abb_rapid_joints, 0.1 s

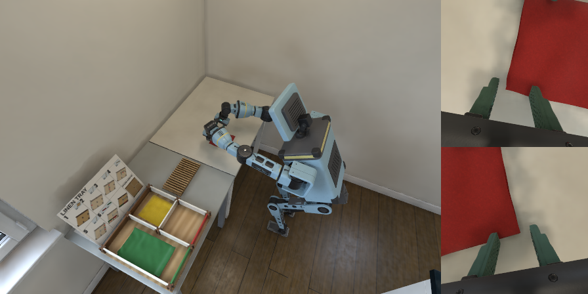R joints 123 -3 -73 27 75 -84 -63, 737 -62 838, 18 12 -98, 98 2 19, 45. L joints 125 1 -83 25 -85 82 -66, 732 78 837, 10 -26 -96, -99 -2 -10, 45. Torso joints 281. Base. Camera 183 1139 2191, 26 -59 -77, -89 -45 4
T_ROB_R: MoveAbsJ [123.2,-2.7,-72.8,26.7,75.2,-83.6,-63.4], vmax, fine, tool0;
T_ROB_R: g_MoveTo 44.8;
T_ROB_L: MoveAbsJ [125.2,1.2,-82.7,25.4,-85.3,81.8,-66.3], vmax, fine, tool0;
T_ROB_L: g_MoveTo 45.4;
Set_torso [281.4];
Set_base [0.0,0.0,0.0];

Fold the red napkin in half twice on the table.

T_ROB_R: MoveAbsJ [123.8,-0.2,-72.5,32.1,74.8,-85.2,-60.3], vmax, fine, tool0;
T_ROB_R: g_MoveTo 51.8;
T_ROB_L: MoveAbsJ [126.4,2.7,-82.5,28.5,-85.1,83.0,-64.5], vmax, fine, tool0;
T_ROB_L: g_MoveTo 50.4;
Set_base [0.2,0.0,0.0];
